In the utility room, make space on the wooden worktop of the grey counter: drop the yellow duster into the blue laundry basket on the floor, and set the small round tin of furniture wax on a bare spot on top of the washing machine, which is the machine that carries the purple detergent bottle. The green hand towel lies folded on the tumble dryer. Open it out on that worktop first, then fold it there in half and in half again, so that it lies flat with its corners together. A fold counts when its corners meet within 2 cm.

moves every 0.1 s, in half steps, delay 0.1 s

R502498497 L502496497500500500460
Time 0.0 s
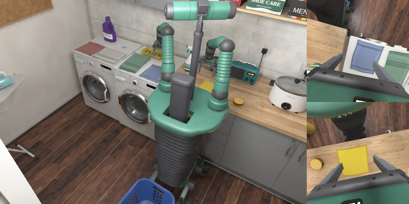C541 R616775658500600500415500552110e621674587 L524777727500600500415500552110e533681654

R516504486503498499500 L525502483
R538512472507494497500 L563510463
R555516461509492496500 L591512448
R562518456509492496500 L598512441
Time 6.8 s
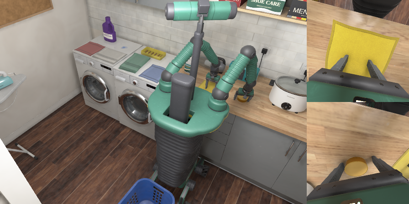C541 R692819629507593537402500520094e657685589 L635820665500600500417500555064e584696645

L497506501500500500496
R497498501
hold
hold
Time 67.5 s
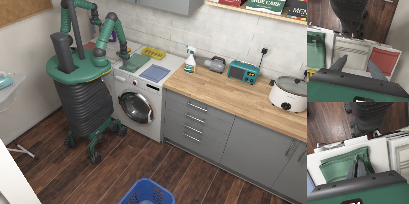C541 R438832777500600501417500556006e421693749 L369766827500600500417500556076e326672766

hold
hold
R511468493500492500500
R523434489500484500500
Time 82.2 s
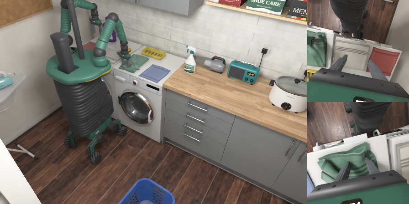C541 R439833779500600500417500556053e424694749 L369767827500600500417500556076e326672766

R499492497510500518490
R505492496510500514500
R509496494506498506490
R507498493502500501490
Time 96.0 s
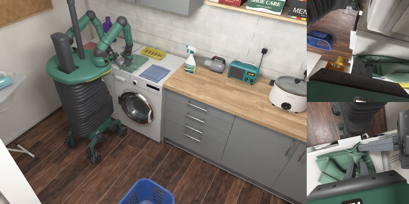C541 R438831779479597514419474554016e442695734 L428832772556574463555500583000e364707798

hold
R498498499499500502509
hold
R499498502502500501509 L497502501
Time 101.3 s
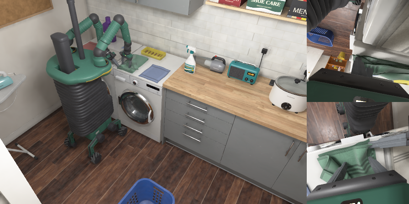C541 R440830779487599509418484555078e435693739 L421832777562566459555500583000e373710788

R485500491492500490500
R487506490494500491500
R490510489497500493487
R496508491
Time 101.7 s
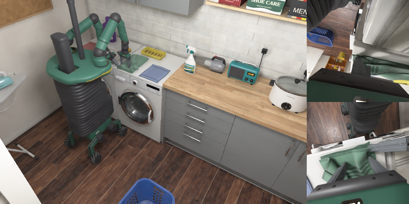C541 R437831778494600504417493555078e428692744 L421832777562566459555500583000e373710788

R503502492499500497475
R506498494
R506496494500500500490
R508498495500500500490
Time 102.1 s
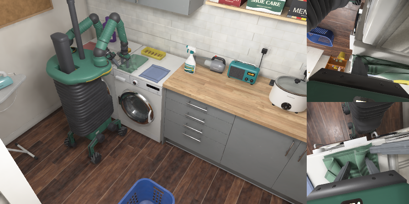C541 R438832776496600503417495555053e427692745 L421832777562566459555500583000e373710788

R508498495500500500490
R510498495500500500490
R511498493500500500490
R510498495500500500490
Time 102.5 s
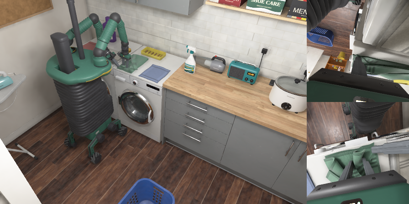C541 R439831775495600503417494555034e429692744 L421832777562566459555500583000e373710788

R509498494498500499490
R510498492499500497490
R510498492499500497491
R509496494500500500491
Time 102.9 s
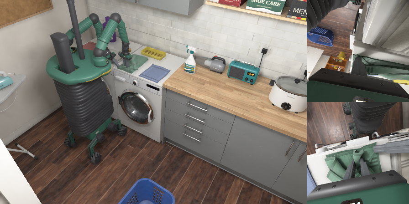C541 R440831774495600503417494555019e430692743 L421832777563566459555500583000e373710788

R507496497500500500493
R506496499499500497493
R504498498499502497494
R504500498499502497495
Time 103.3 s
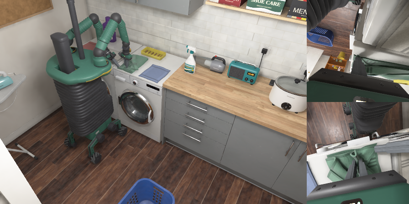C541 R441831774495600503417494555011e430691742 L421832777563566459555500583000e373711788

R501500498
hold
L498496499
hold
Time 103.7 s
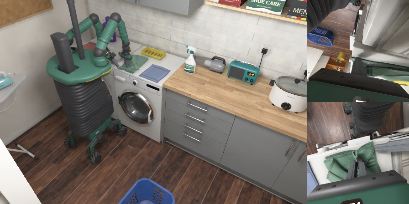C541 R442830774496600503417495556008e429691742 L421833777562567459555500583000e373711788

hold
hold
R499500497508498514500 L501482498e488486504
R499496497515498526500 L504466498
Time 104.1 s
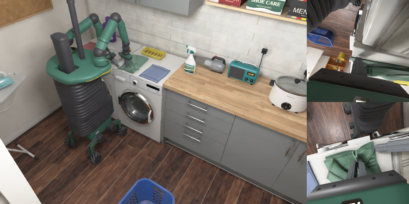C541 R441830774495600504417493555008e429691742 L421832777562567459555500583000e373710788

R501494498517500525500 L516464493
R500494500514500518500 L527472486
R499496502508500510500 L537482483e496492495
L539494482e499502506
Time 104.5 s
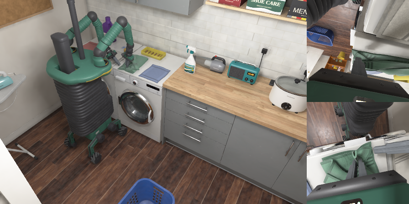C541 R442830773479597514419475553008e443694730 L425826775562567459555500583000e370705787

R497498501 L528508489e506514509
L514520492
L505526496
R498496499 L501528498
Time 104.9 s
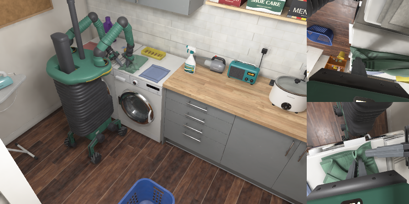C541 R442830774479597514419475553008e444694729 L431829773562567459555500583000e371707788

R501488498 L497518501
R507480497
R510476495
R512474496
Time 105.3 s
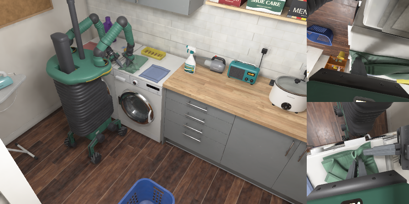C541 R443827773479597514419475553008e444693728 L431832773562567459555500583000e373711789

R511474497
R513472498
R515472498
R517474496
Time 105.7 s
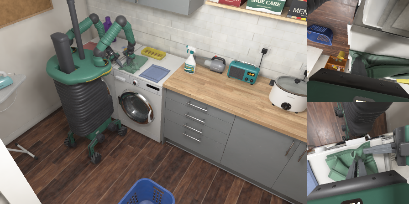C541 R445823772478597514419474553008e442691725 L432832773563566459555500583000e373711789

R511480497
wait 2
R503494499
hold
L493508500
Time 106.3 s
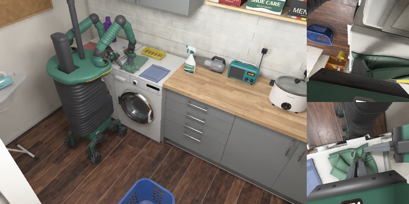C541 R446820772478597514419474553008e441689724 L432832773563566459555500583000e373711789

L493510500
L493512500
L493514500
R509492501
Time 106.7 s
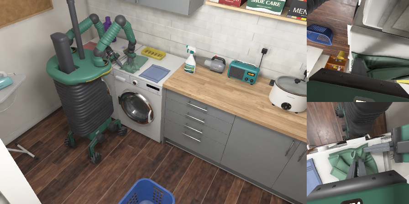C541 R446820772478597514419474553007e441689724 L432832773563566459555500583000e373711789

R515488502
R518486504
R518484504
R513488501
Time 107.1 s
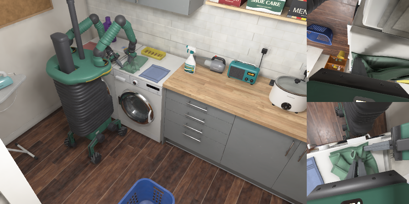C541 R448819772479597514419474553006e441689723 L432832773563566458555499583000e373712789

R511490502
R508492503
hold
hold
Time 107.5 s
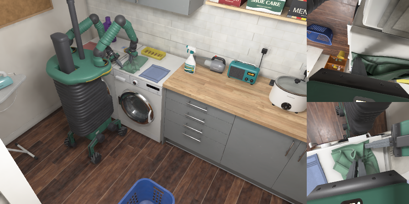C541 R451817773479597514419475553006e441688723 L432832773563566458555500583000e373712789

hold
R519484507503486499500 L493510500
R541468514507474497500 L493508500
R552464515508468495500 L493504500
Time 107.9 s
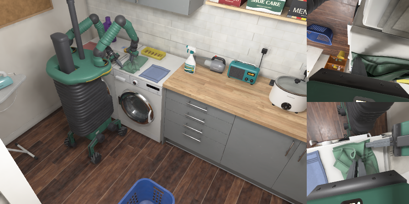C541 R454815774478597514416474547006e441689722 L432832773563566458555500583000e373711789

R553464514508466495500 L493500500
R554466515508466495500 L491494504502500504500
R555468518509466494500 L490486505503500507500
R557472519509466494500 L489476507505500508500
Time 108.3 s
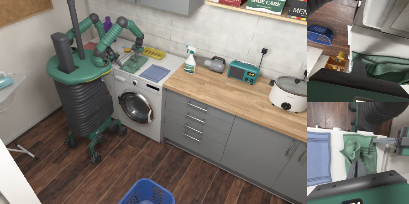C541 R466808777478597514406475524006e444690720 L431831773562567459555500583000e373710789

R557472519509466494500 L489468507506500509500e479462489
R558472517509466494500 L488466509506500509500e476460490
R559474518509466494500 L488464509506500509500e478462486
R561474519508466495500 L489464510506500509500
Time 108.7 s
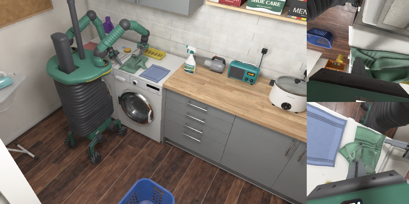C541 R479803781478597515402478498006e450695719 L429825775557573462555500584000e369703786

R555476518506468494500 L489468510506500509500
R533484511505480496500 L492480505
L494490501
hold
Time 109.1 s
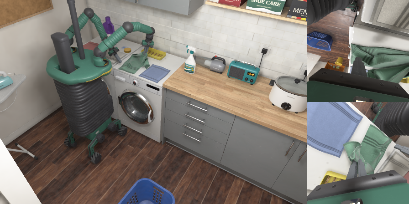C541 R489799784478596514404481479006e455702721 L428820777554577465555500584000e365696783

hold
R498496499501500498500
hold
hold
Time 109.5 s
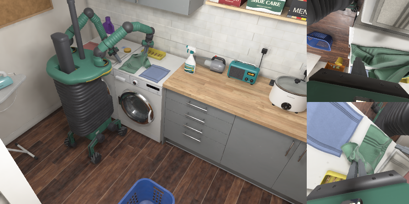C541 R489799784479597515404482479006e455701721 L428820777554576465555500583000e365696783

hold
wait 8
L497498498e494502513
L497498498499500502500e480504537
Le468506555
